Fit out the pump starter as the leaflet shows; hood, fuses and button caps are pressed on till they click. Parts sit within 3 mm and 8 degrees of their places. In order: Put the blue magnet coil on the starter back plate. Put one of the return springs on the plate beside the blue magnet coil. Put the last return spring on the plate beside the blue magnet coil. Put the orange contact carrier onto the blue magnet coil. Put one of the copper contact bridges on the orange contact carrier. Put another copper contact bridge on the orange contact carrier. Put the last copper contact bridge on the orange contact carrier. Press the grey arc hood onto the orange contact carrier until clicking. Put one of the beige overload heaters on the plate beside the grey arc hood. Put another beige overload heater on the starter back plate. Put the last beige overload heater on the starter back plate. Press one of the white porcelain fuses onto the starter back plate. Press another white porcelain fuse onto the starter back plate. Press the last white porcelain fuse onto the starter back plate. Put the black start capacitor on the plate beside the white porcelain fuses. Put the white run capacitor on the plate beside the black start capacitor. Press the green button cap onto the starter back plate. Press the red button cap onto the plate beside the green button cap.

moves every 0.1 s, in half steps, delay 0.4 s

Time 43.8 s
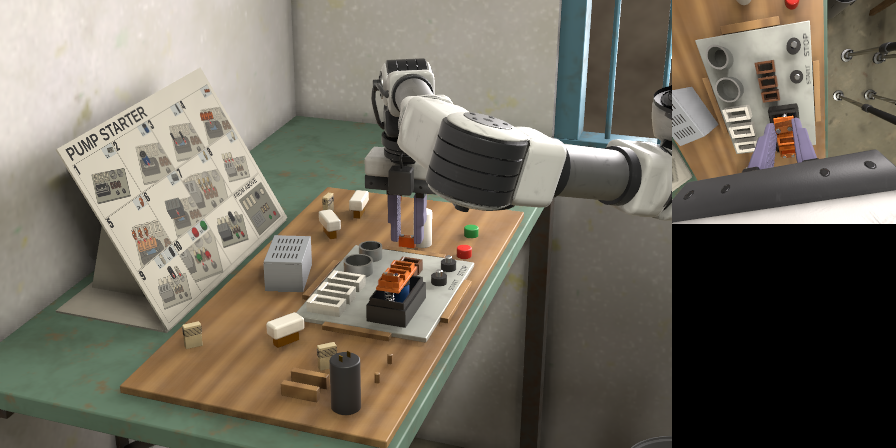C524 R519678608500600500594500467023e537614518

hold
hold
R501506501
R501512501
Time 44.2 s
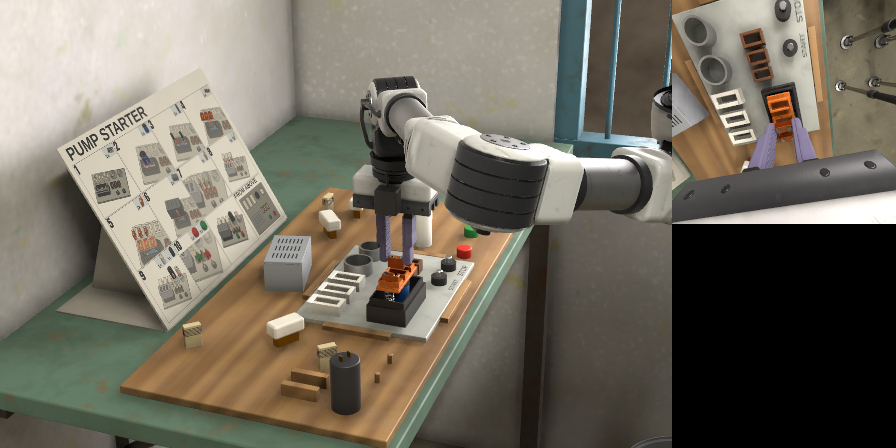C524 R516681603501600500593499463023e538615515

R500518500
R500516500
R500510500
hold
hold
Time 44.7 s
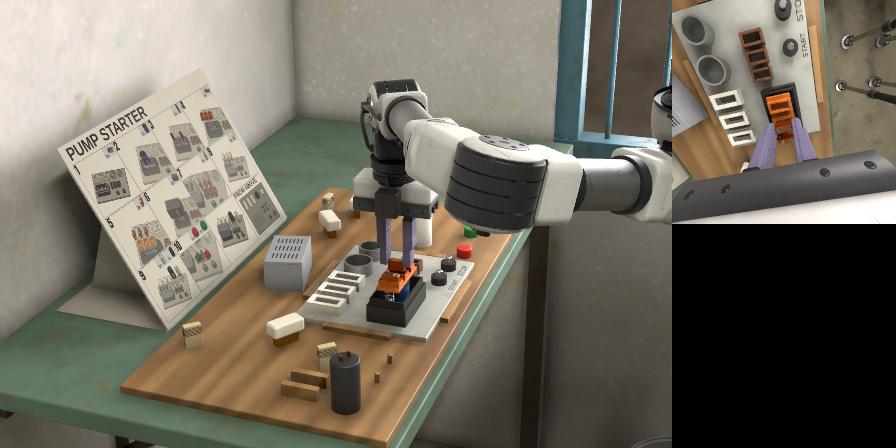C524 R516683603501600500593499463023e538616515

R500500500500500500517
hold
hold
hold
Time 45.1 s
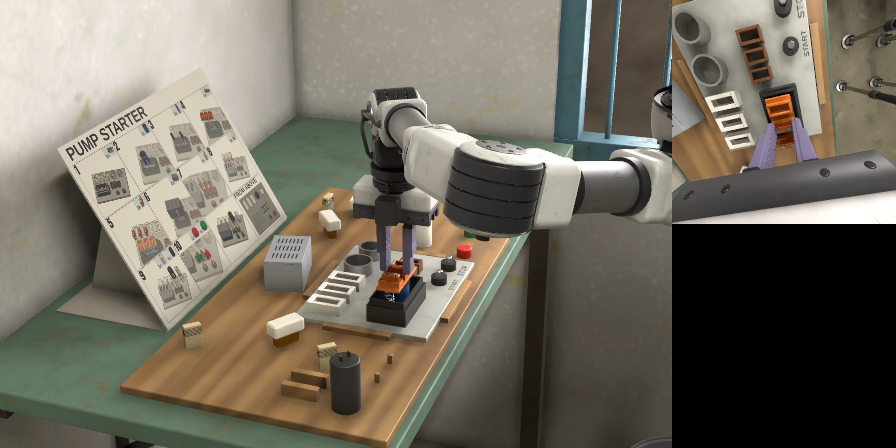C524 R516684603501600500593499463023e538617515

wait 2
R500498503
R501480508500504500500
R500460518500510500500
R501452547500522500500
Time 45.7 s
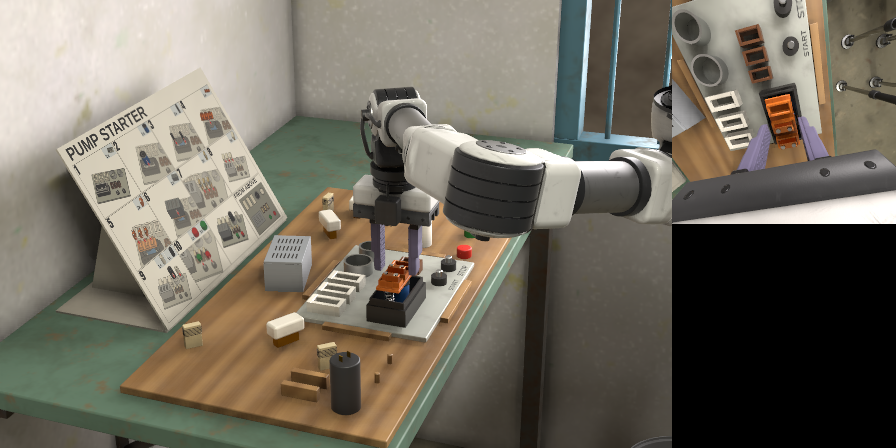C524 R516684603501600500593499463040e538617515

R505458579500534500500
R505472606500546500500
R506486620500552500500
R508498624500554500500
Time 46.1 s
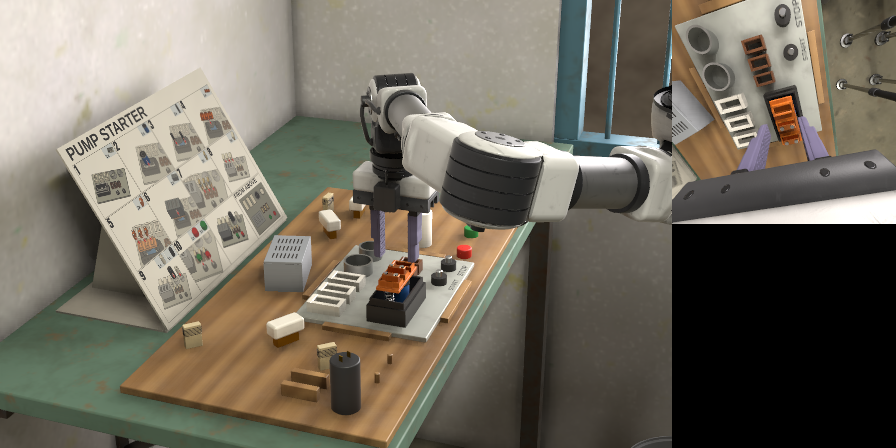C524 R516679606501600500591499458040e537615517

R508506624501554501500
R506512626501554501500
R506518626503554500500
R506522626503554500500
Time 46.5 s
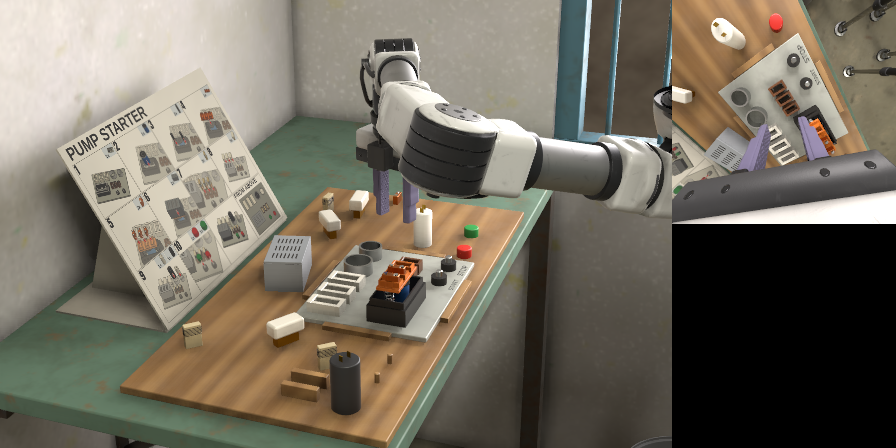C524 R518674629501600500571499430040e528614535

R508524624501554501500
R506528623501554501500
R506532623501554501500
R505536622503552500500
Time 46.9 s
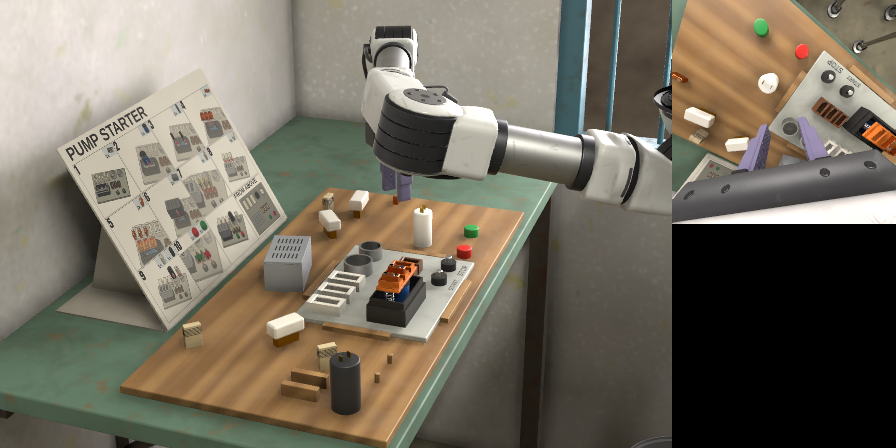C524 R520677659501600500533499406040e521619568

R506540617503552500500
R504542605501546501500
R503542588501538501500
R502536561501526501500
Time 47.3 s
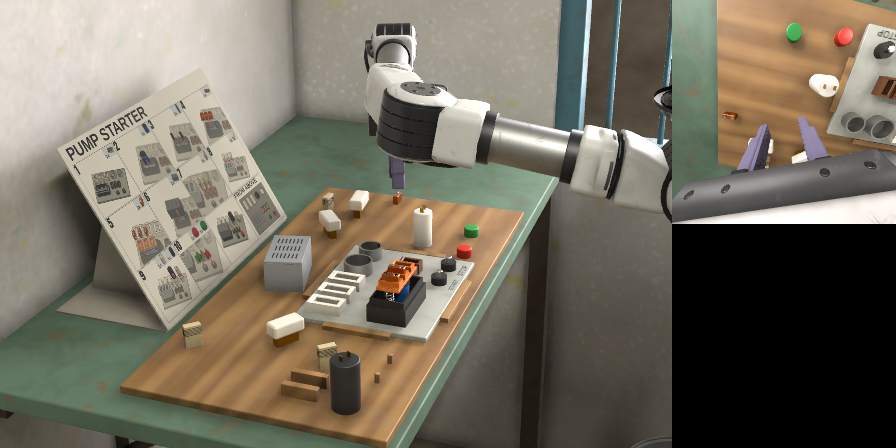C524 R521682682501600499499499400040e522623588

R501530535501514501500
R498518514501506501500
hold
hold
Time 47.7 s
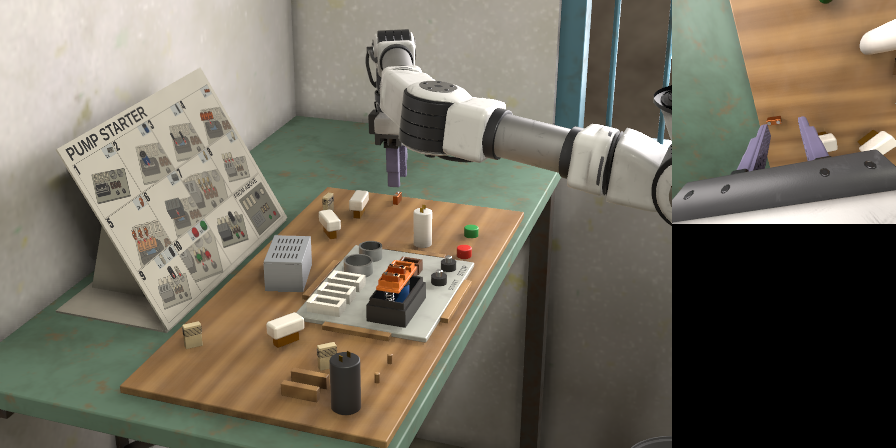C524 R523691704501600499466500406040e532631614

hold
R499514501
R497526503500502500500
R499530501
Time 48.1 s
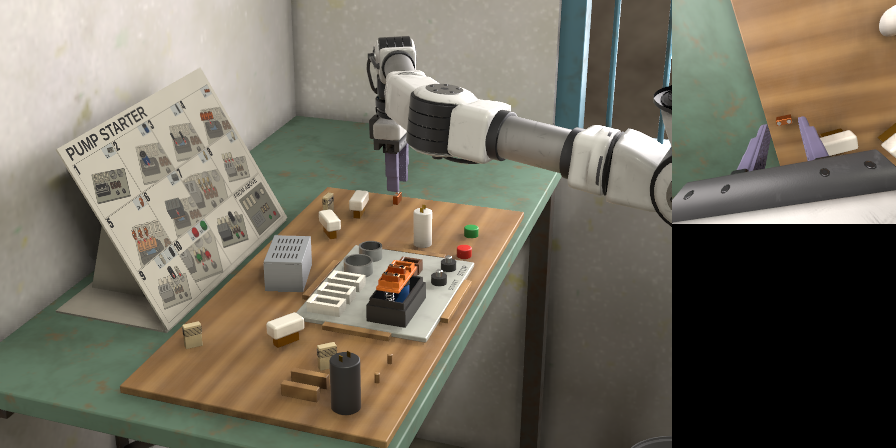C524 R523694706501600500464500407040e533633616

R500524500
R500512500
hold
hold
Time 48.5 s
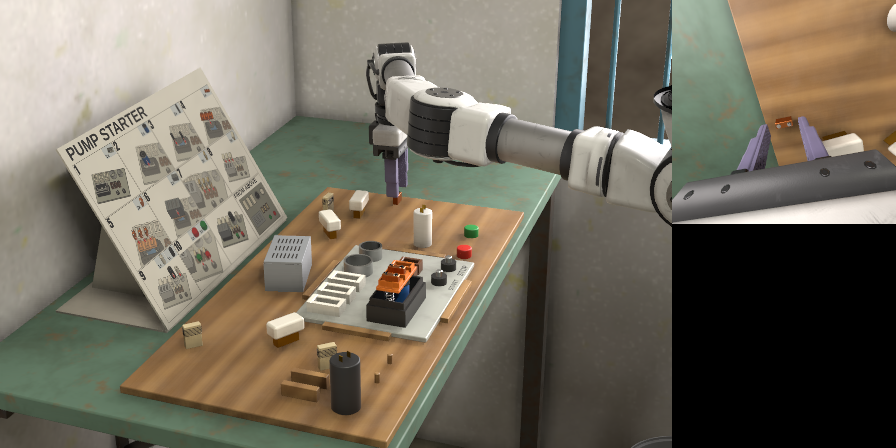C524 R522698706501600500463500407040e534635616

R500500500
R500500500500500500474
hold
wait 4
R501496499
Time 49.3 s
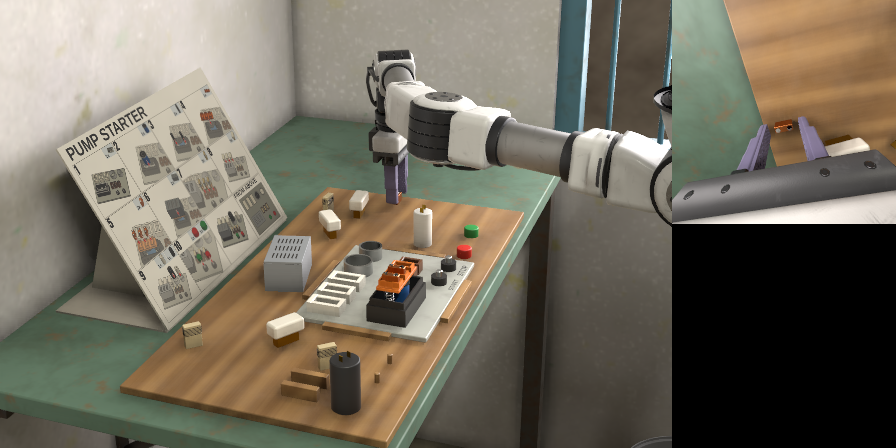C524 R522700706501600500463500407040e533636616

R499476492500496500500
R499452477500490500500
R497436444500474500500
R497434412500460500500
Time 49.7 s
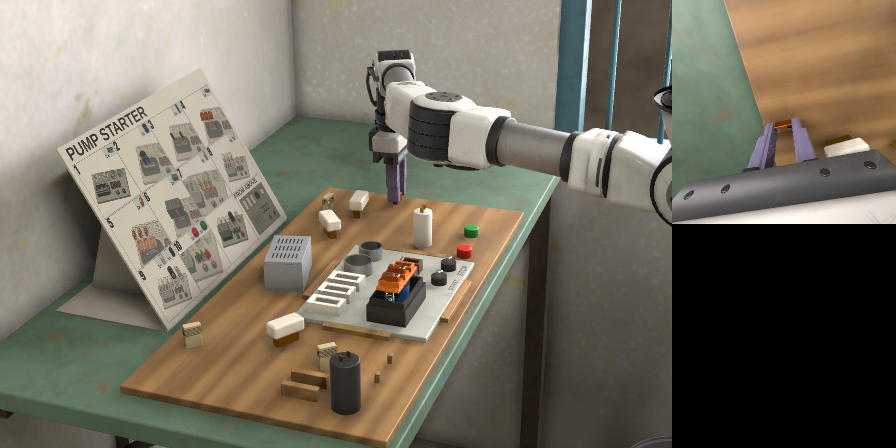C524 R522700706501600500463500407023e533636616

R495440388500450500500
R495450376499444499500
R496458368499440499500
R496464366499438499500
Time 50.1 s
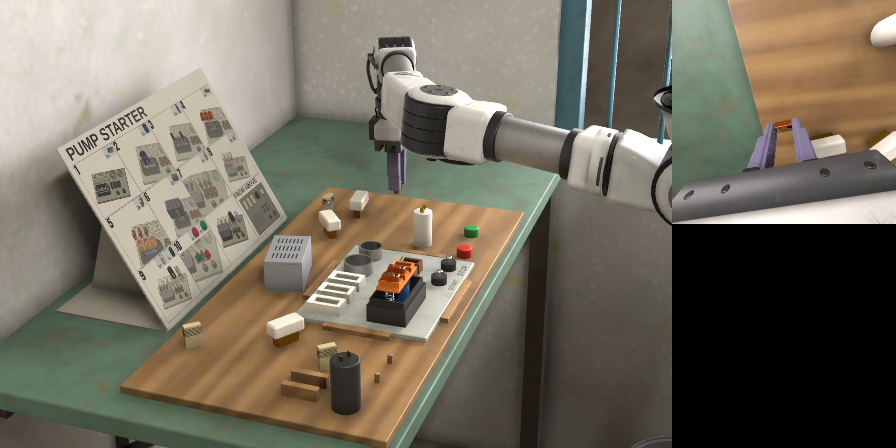C524 R522689698500600500476500403023e527628604

R496472366497438497500
R496476366497438497500
R496480366499436499500
R496486363499436499500
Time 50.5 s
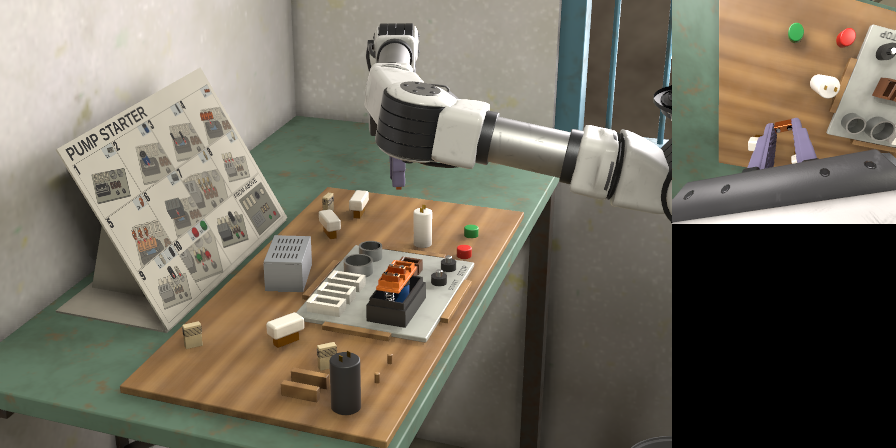C524 R521679672500600501517501401023e521620576

R496494363499436499500
R496502366499438499500
R497512377499444499500
R496522395499450499500
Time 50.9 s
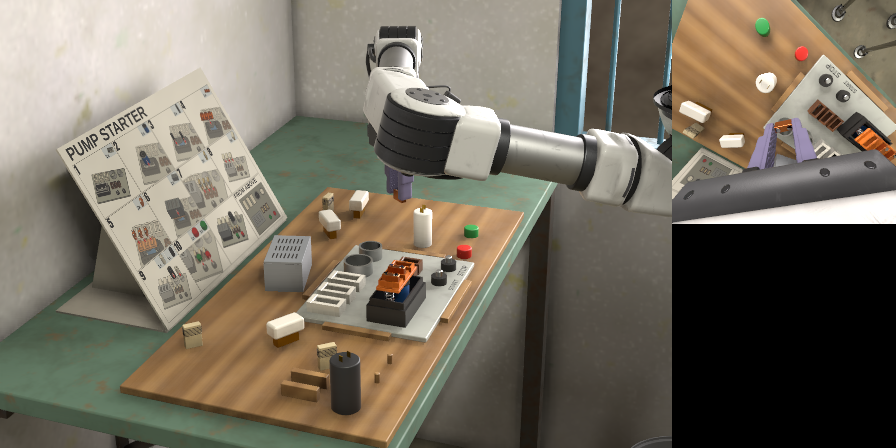C524 R520674644500600501559501419023e524615548

R499530429499466499500
R499532462499482499500
R499522486
hold
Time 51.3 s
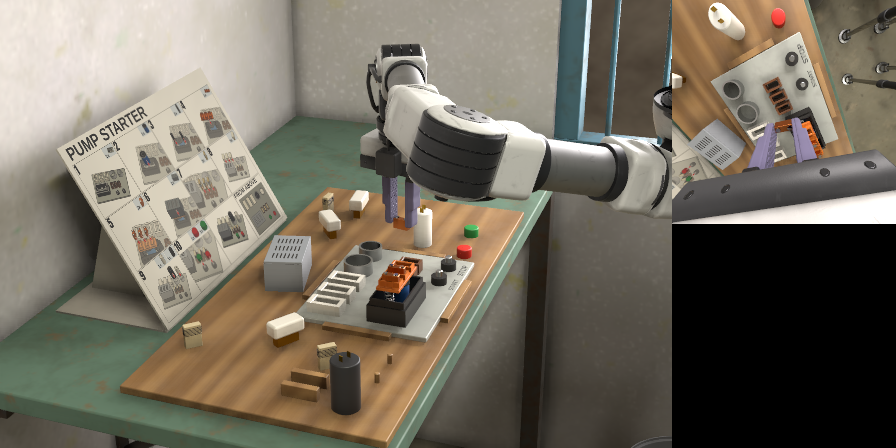C524 R519676617500600500587500451023e533613524

hold
hold
R500506500
R500512500
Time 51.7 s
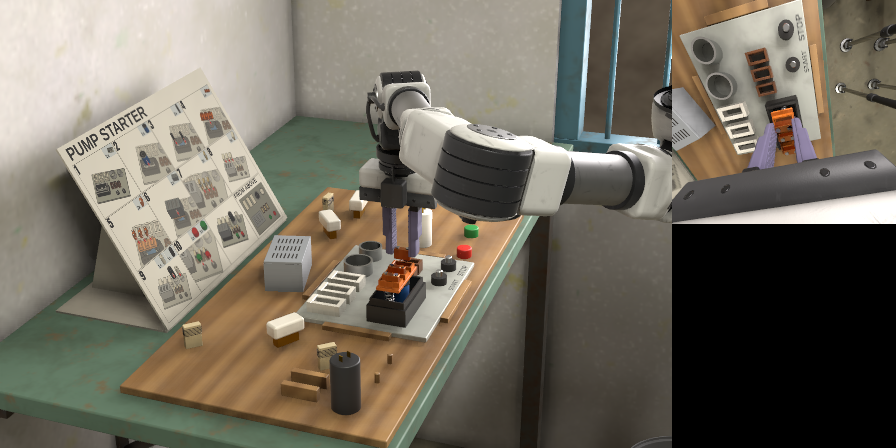C524 R519681609501600500593499462023e535614520

R501516501
R500516503
R499512501
hold
R500500500
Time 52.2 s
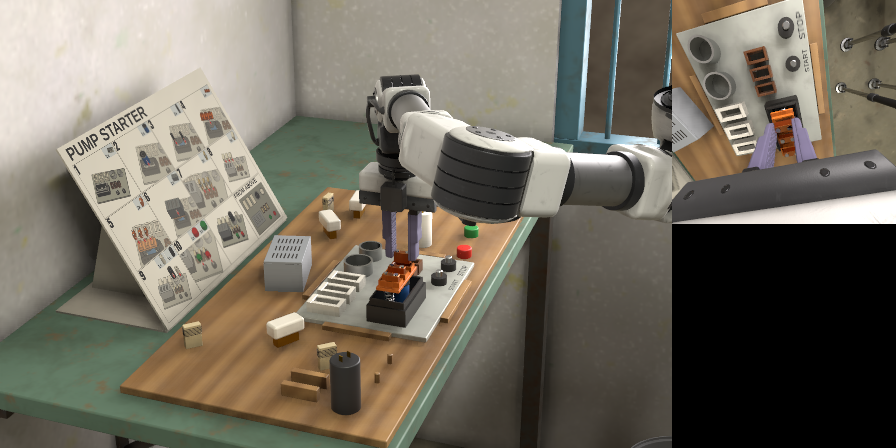C524 R519682609501600499593499462023e535615520

hold
R500500500500500500540
R500500500500500500540
R500500500500500500540
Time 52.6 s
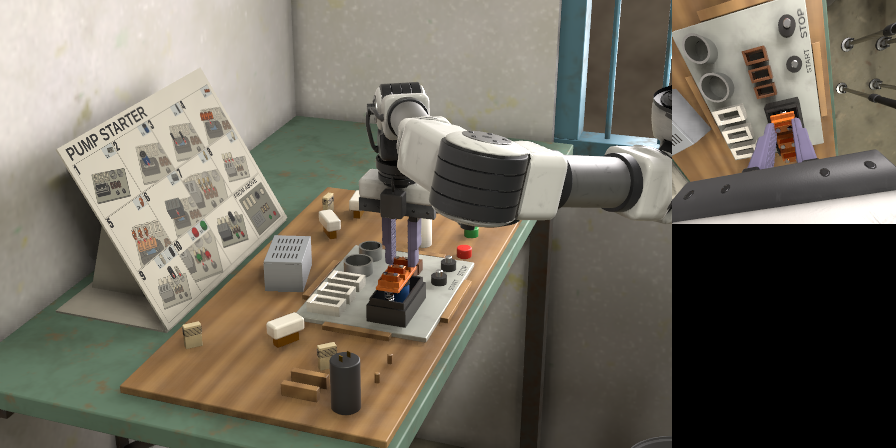C524 R519685609501600500593499462023e534616520

R500500500500500500540
R500500500500500500540
R500500500500500500530
hold
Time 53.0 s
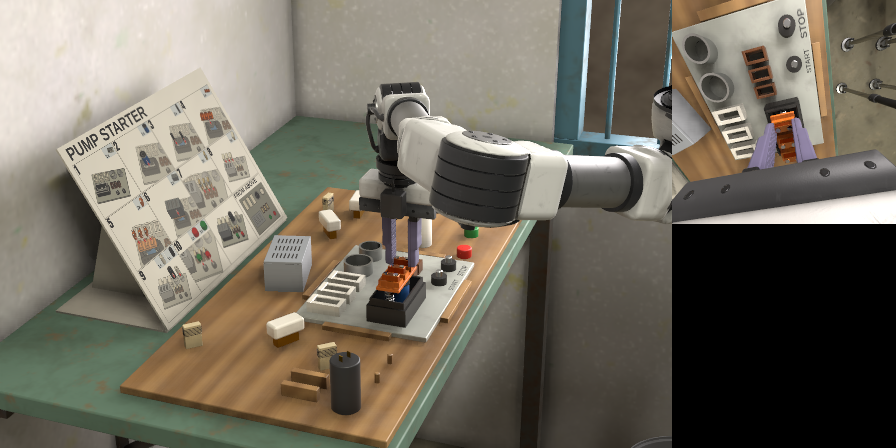C524 R519685609501600500593499462023e534616520

hold
R500496500
R492482503500498500500
R479468511500496500500
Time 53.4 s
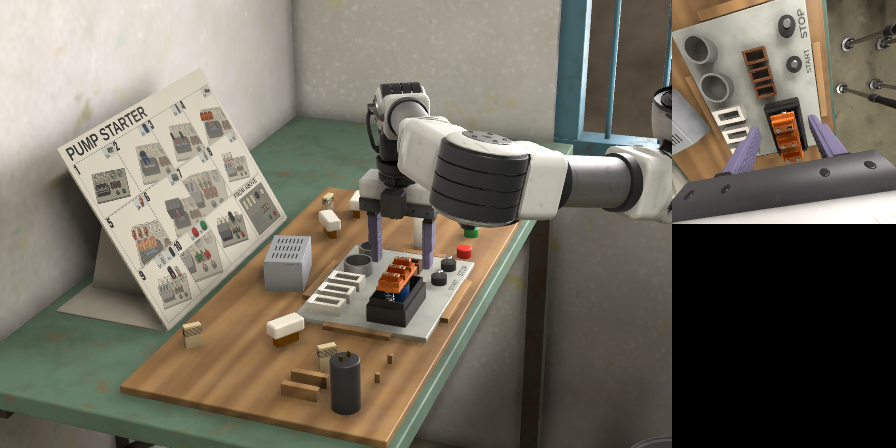C524 R519685609501600500593499462072e534616520

R455468527500492500500
R432476541500488500500
R413488553500484500500
R400500561500482500500
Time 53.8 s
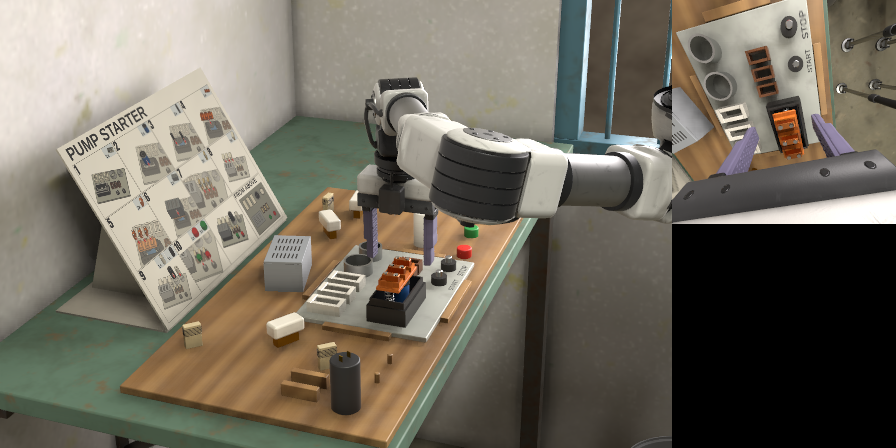C524 R517682610501600500593499463074e535615520

R396512563500482500500
R397520562500482500500
R410524554500484500500
R426528544501486501500
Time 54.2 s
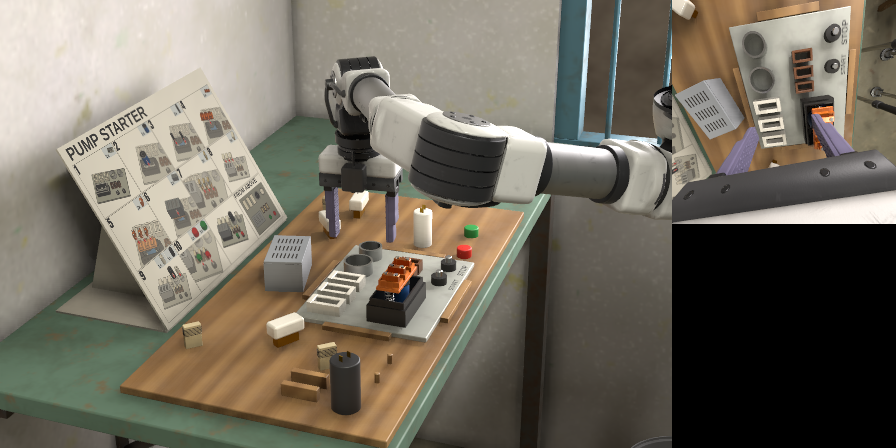C524 R502678619501600500596499472074e530614530

R448528531500490503500
R470524519500494503500
R486514509
hold
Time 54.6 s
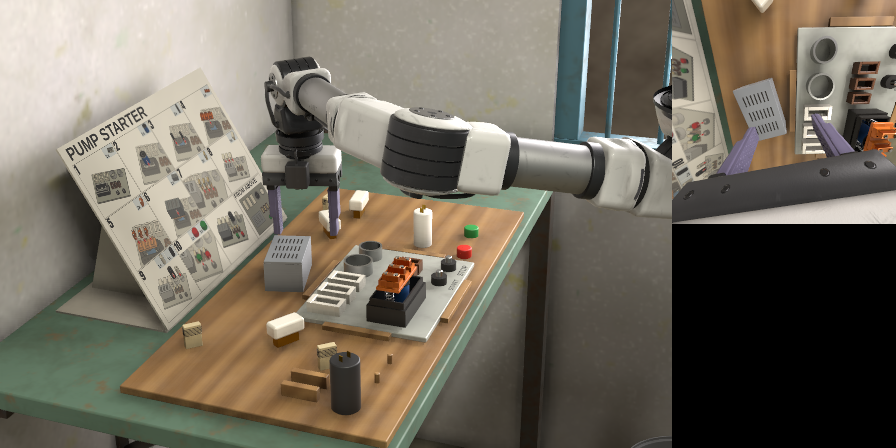C524 R480682632502600500599498485074e522620551

hold
hold
R499512499
R499526499
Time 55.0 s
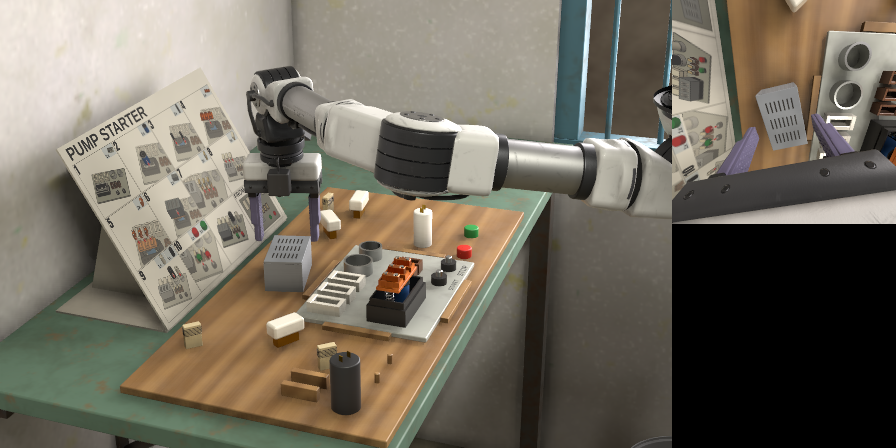C524 R476686635501600500599499488074e521622555

R501534499
R501534501
R500528500
R500522500
R500512500
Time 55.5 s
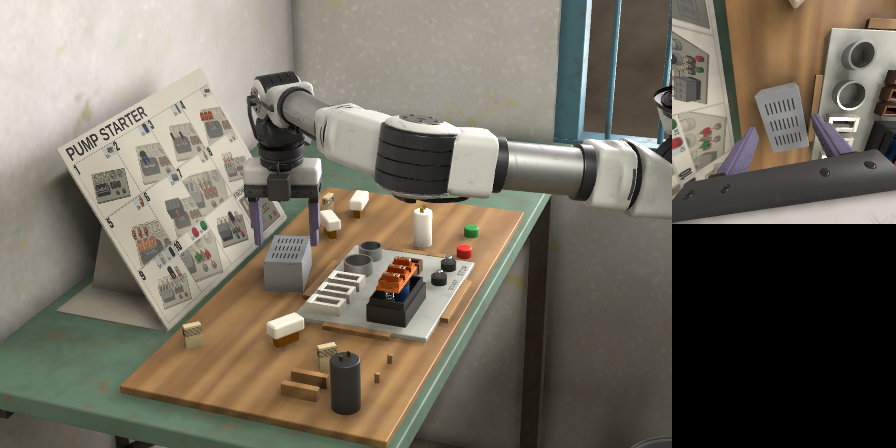C524 R476689634501600500599499488074e520624555

hold
hold
R500500500500500500474
hold
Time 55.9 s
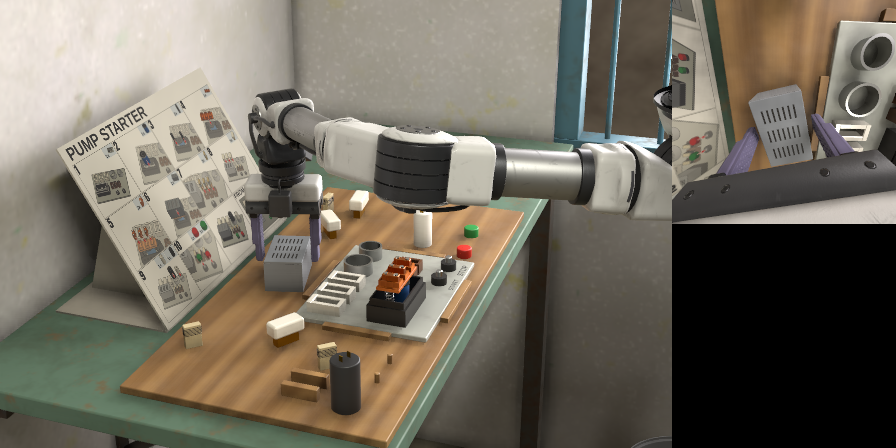C524 R476695634501600500599499488074e520627555

hold
hold
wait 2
R500496500
R504476496
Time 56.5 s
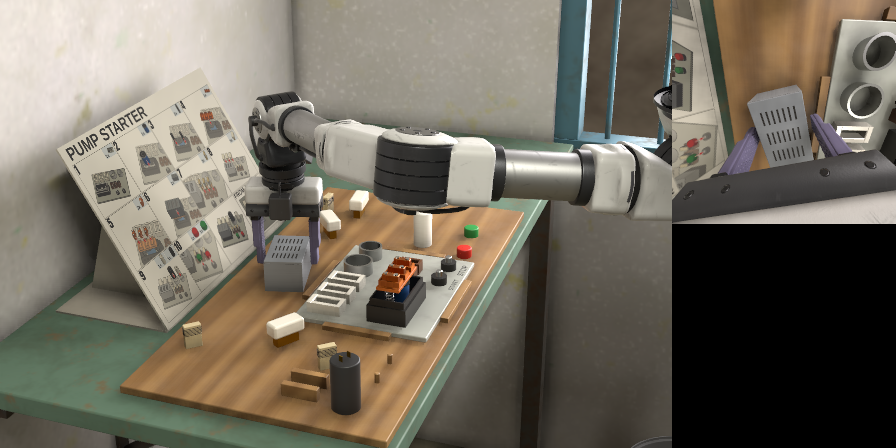C524 R476695635501600500599499488064e520627555

R513452488500502500500
R536436471500508500500
R558430453500512500500
R577436437500514500500
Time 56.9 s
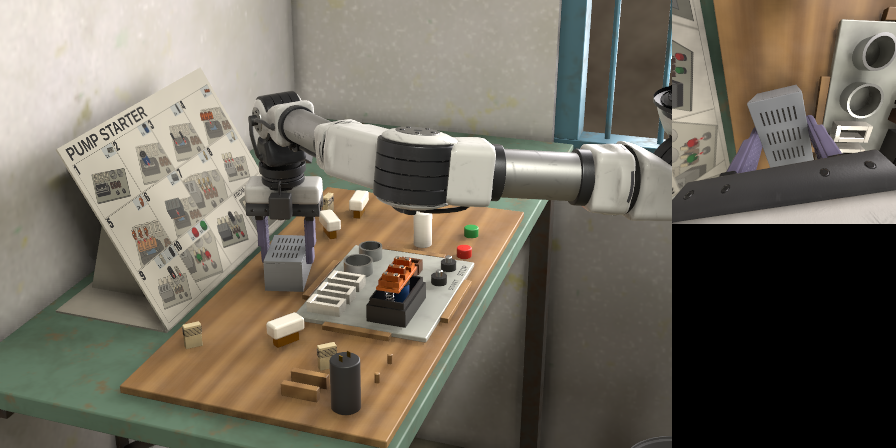C524 R476694634501600500599499488057e520627555

R589446429500516500500
R597458423499518499500e542474404
R597466423499518499500
R591478428500516497500
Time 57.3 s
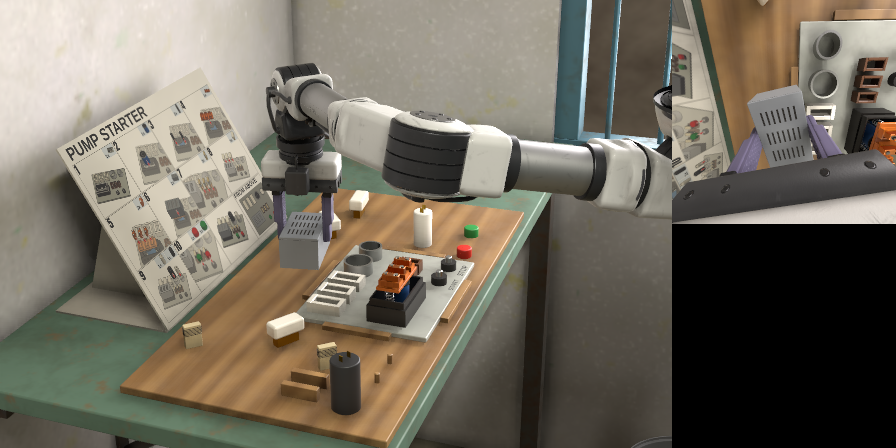C524 R485681627500600500598500482057e523619547

R580490437500514497500
R558504455499512499500
R537512474499508499500
R516510488
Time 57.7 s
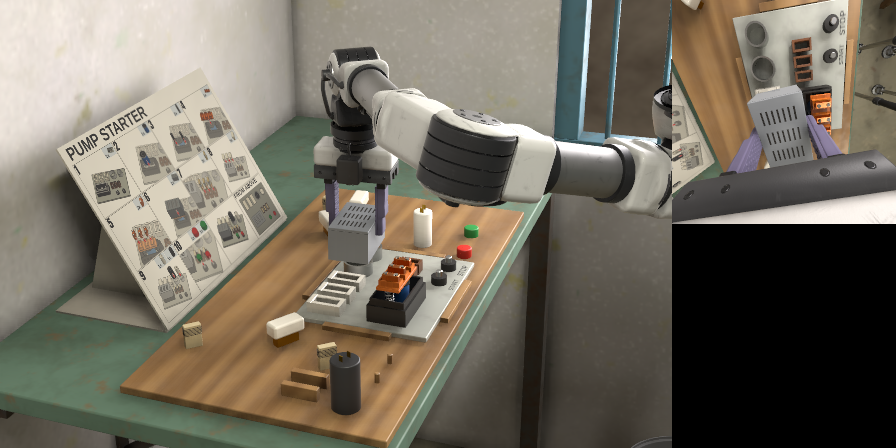C524 R505672612500600500595500469057e532612527

hold
hold
hold
R501510501
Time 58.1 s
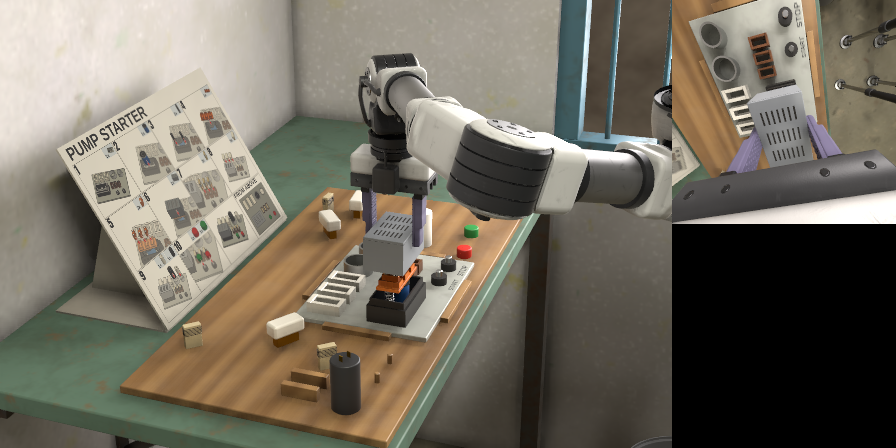C524 R516673603500600500593499463057e539612515

R501520501
R500530500
R500534500501500501500
R500534500
R500530500
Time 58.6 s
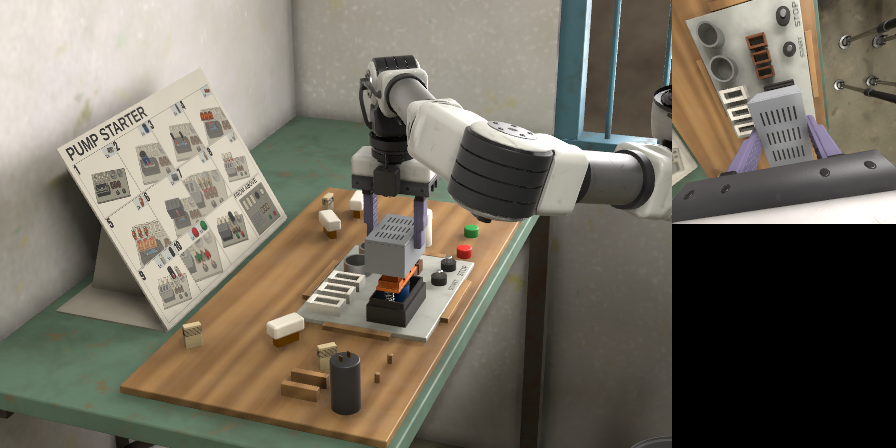C524 R516674603501600500593499463057e539612515

R500524500
R500520500
R500518500
R500518500
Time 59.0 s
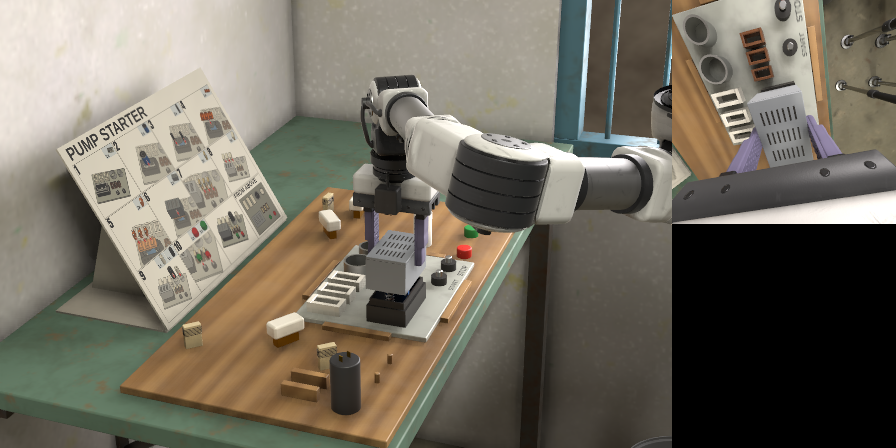C524 R516681603500600500593500463057e538616515

R500514500
hold
R500504500
R500498500501500501500
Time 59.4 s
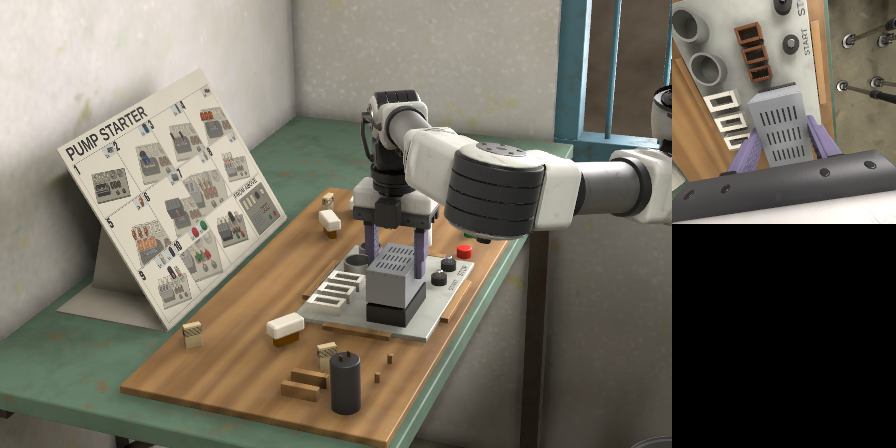C524 R516686603500600500593500463057e538618515

R500496500
hold
hold
R500498500500500500500
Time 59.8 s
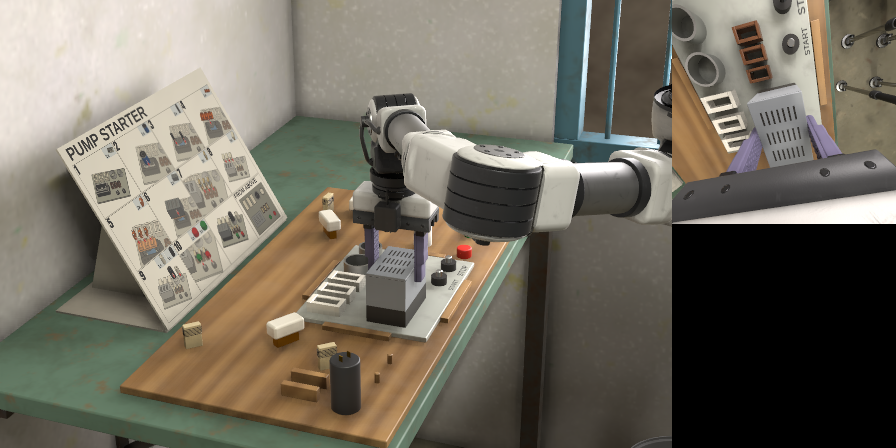C524 R516687603501600500593499463057e537618515

hold
hold
hold
R500500500500500500514
R500500500500500500511
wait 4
R500490500
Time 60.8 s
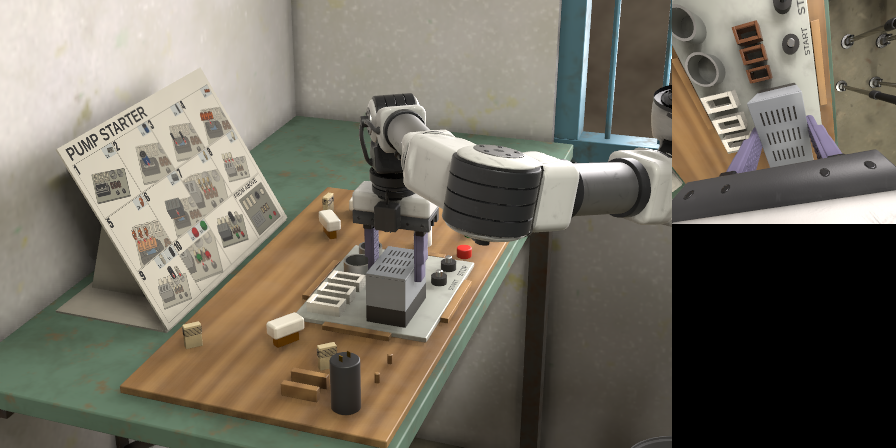C524 R516687603501600500593499463057e537618515

R498466496501498501500
R492448488501494501500
R480444471500484500500
R464456450499470499500
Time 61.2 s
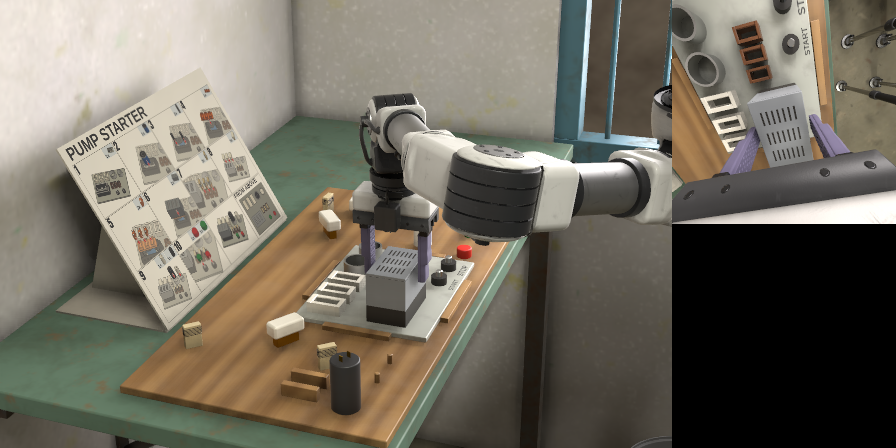C524 R516686603501600500593499463068e537618515

R447482427499454499500
R435508410500444500500
R432532405500442500500
R435546408499444499500
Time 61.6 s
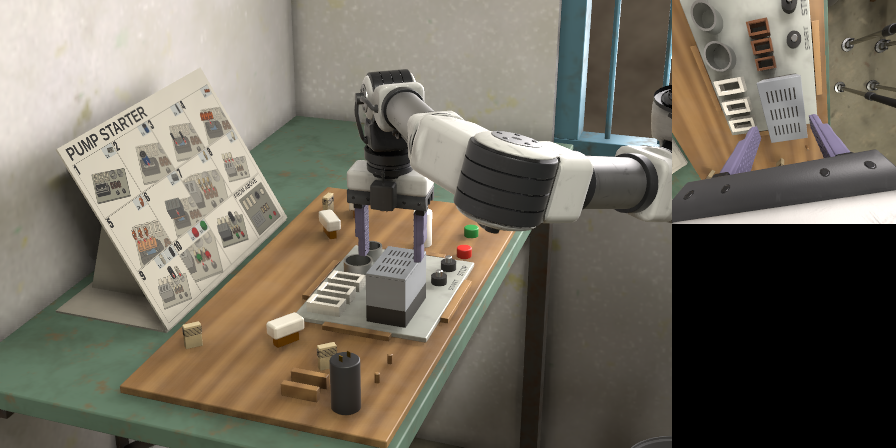C524 R513676599501600500596500471068e540614513

R444552421499452499500
R455550439499462501500
R471542461499476501500
R485528478499488501500
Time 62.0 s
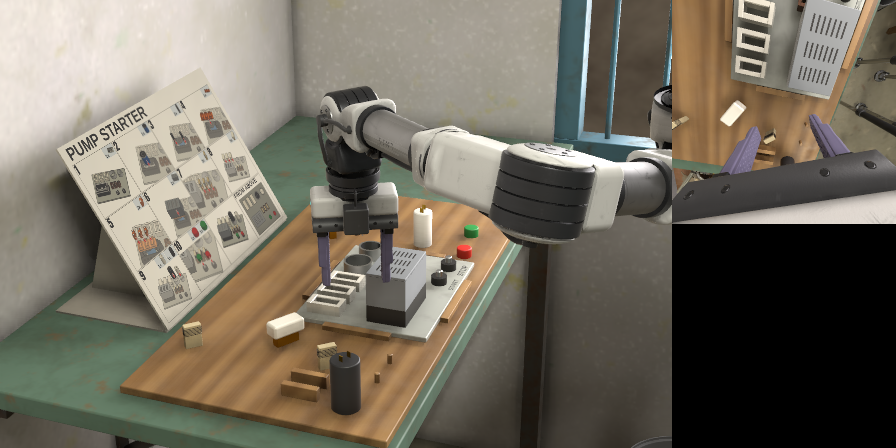C524 R498680578502600500599498515068e549615502

R494514492
R499504499500498500500
hold
hold
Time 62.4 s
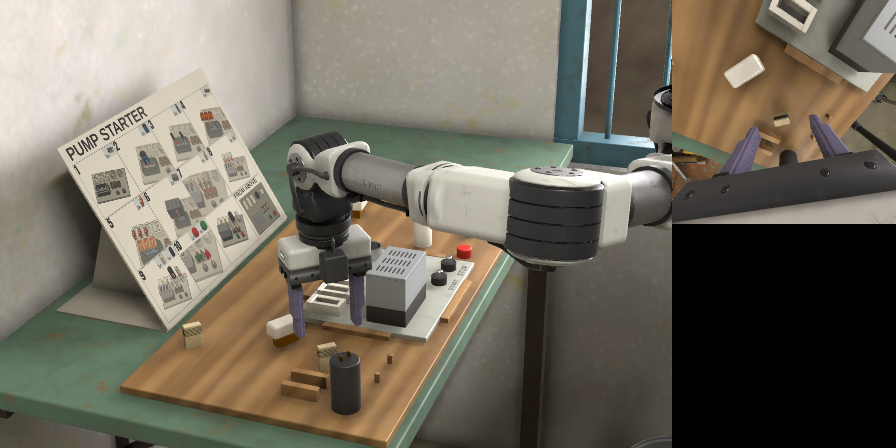C524 R492689568501600500594499534068e551618500

R501518499499500501472
R501534499
R501536499500502500500
R500528500
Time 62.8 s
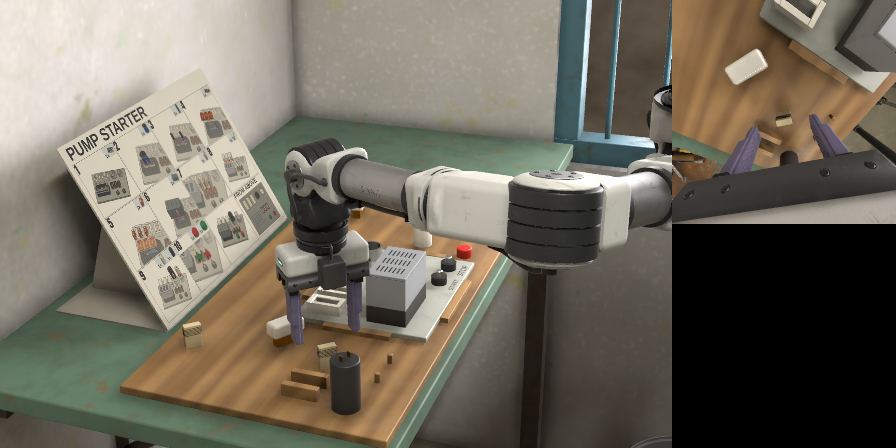C524 R491690568501600500593499536068e551619500

R500516500
hold
R500500500
hold
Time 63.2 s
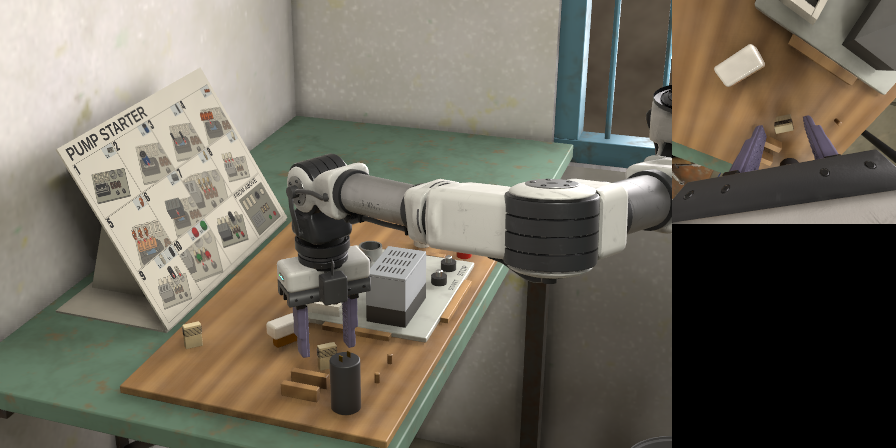C524 R491696567501600499594499535040e550622500

hold
hold
R500500500500500500474
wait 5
R502486504
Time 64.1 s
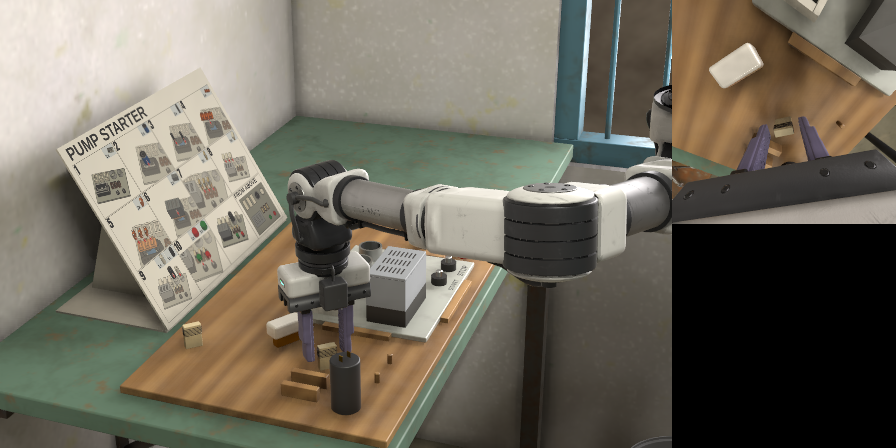C524 R491697567501600499594499535036e550623500

R505462510500504500500
R514434526500512500500
R526416549500520500500
R537408573500528500500
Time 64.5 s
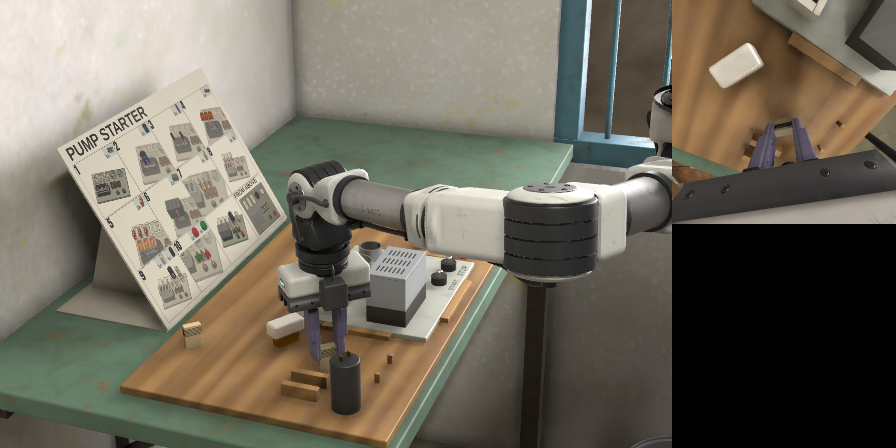C524 R492696568501600499594499535023e550622500

R544410587500534500500
R548418596500538500500
R552430605499542499500
R555450610499544499500
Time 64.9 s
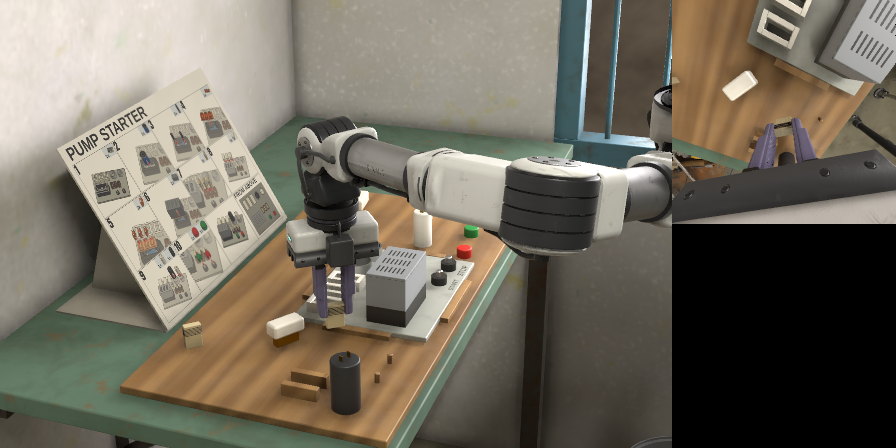C524 R496680578500600500598500522023e549614503

R557474614501546499500
R553510606501542499500
R544550589501534499500
R532582566503524500500
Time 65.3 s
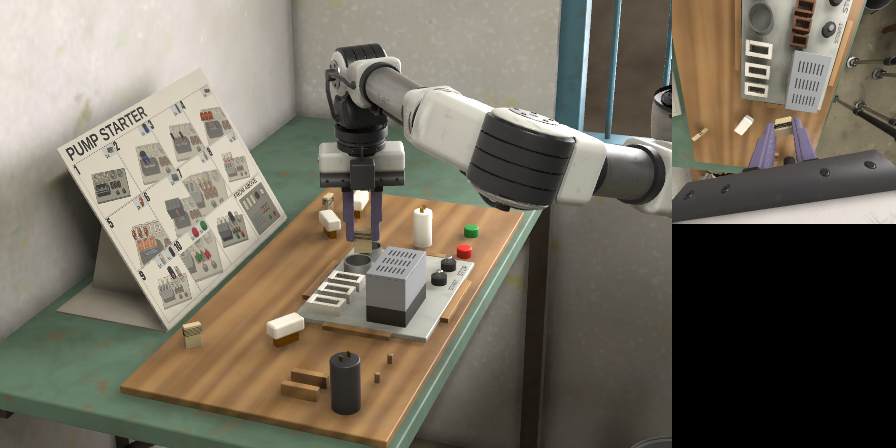C524 R507665600500600499600500492023e541606516

R520600541501516501500
R510592519500508500500
R505568507
R503540503
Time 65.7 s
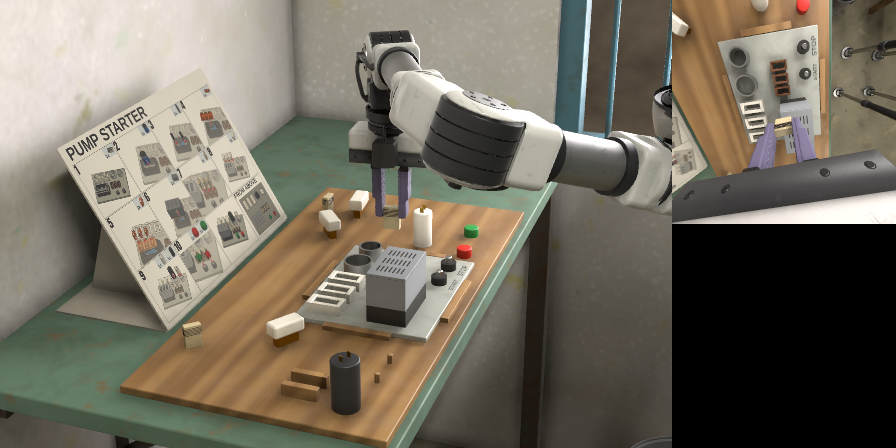C524 R516671618501600499595499468023e533608527

R501516501501500501500
hold
hold
R499500499
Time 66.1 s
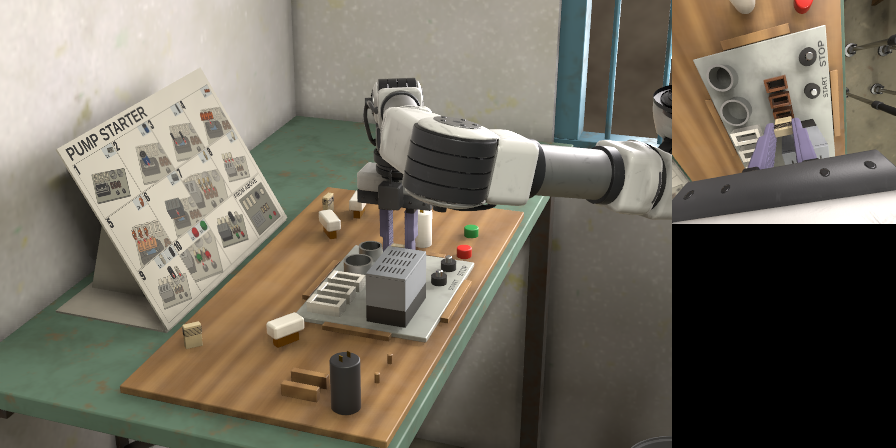C524 R518688622501600499593499463023e528616532

hold
R499500499
R499500499
hold
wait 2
